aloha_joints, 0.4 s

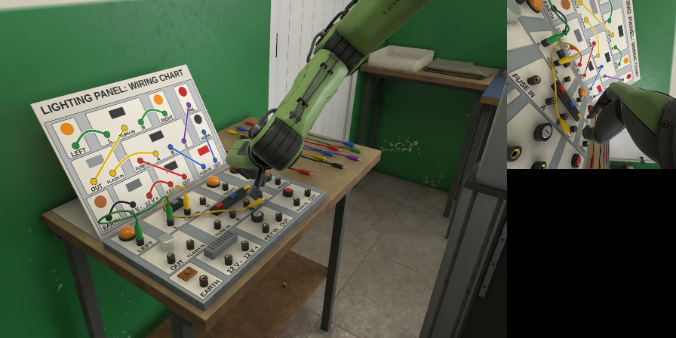R joints -31 44 107 -112 88, 135 -498 914, -58 -13 -80, 4 -99 13, 11, tips 15 29 124, 15 65 125, 6 44 74, -10 40 65. Torso joints 856. Camera 708 -21 1332, -68 -57 -47, -64 77 1
[-0.535, 0.777, 1.868, -1.958, 1.538, 0.11, 0.015, 0.029, 0.124, 0.015, 0.065, 0.125, 0.006, 0.044, 0.074, -0.010, 0.040, 0.065, 0.856]

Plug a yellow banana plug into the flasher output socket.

[-0.387, 0.697, 1.642, -1.985, 1.396, 0.11, 0.015, 0.029, 0.124, 0.015, 0.065, 0.125, 0.006, 0.043, 0.074, -0.010, 0.041, 0.065, 0.856]
